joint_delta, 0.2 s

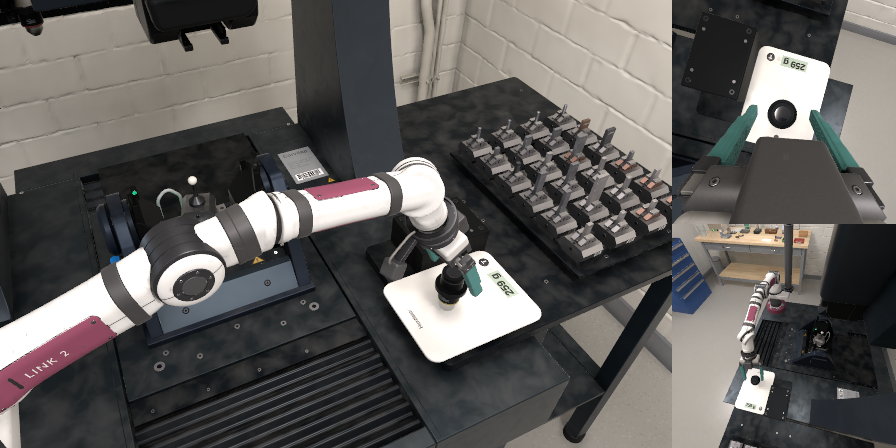R joints -4 67 33 -14 63 -25, 674 61 113, 44 8 -90, 18 -98 0, 77. Camera 267 -377 749, 31 66 -69, 91 -42 0

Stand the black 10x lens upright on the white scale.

R500421600508475506503
